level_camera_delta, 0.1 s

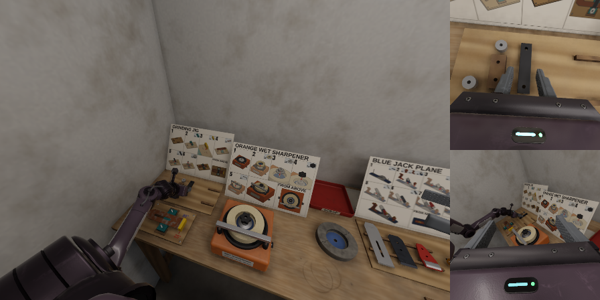R 378 255 176, -67 19 72, 74 24 62, 110. L -219 693 601, 22 72 66, 95 0 -32, 40. Base. Camera 723, 0 58 81, 100 0 0

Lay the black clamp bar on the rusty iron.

R500500500500500500500 L502512507500500500500 B500500500
